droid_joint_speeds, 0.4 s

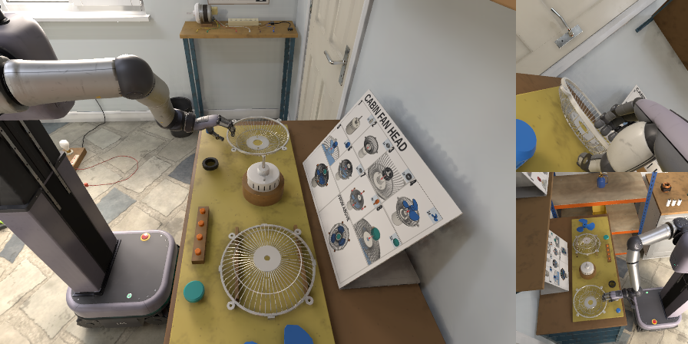R joints 92 -11 40 91 19 85 -39, 521 113 48, 62 0 -79, 79 0 62, 36, tips 13 15 104, 18 64 105, 3 64 105, -10 64 102. Torso joints 844. Base. Camera 580 -679 630, 5 72 -69, 100 -5 1

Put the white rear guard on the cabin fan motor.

[-0.03, 0.01, 0.00, -0.04, -0.02, -0.02, -0.01, 0.56, 0.000, 0.000, 0.000, 0.000, 0.000, 0.000, 0.000, 0.000, 0.000, 0.000, 0.000, 0.000, -0.001, 0.000, 0.000, 0.000]
